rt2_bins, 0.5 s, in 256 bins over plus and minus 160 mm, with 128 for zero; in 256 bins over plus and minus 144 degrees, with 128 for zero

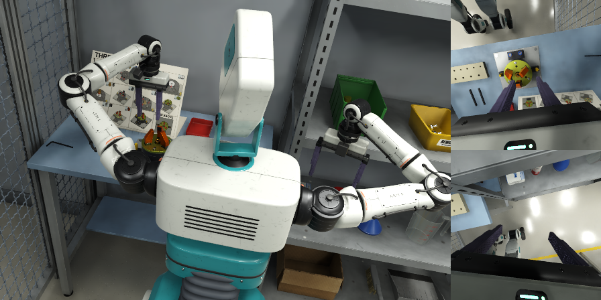R 349 -320 182, 0 0 -100, -34 -94 0, 128. L 498 344 205, 1 0 -100, -1 100 0, 57. Base. Camera -704 -26 969, 81 5 -58, 15 -98 12

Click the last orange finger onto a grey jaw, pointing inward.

0 128 128 128 128 128 128 0 75 171 152 128 128 128 135 128 128 128
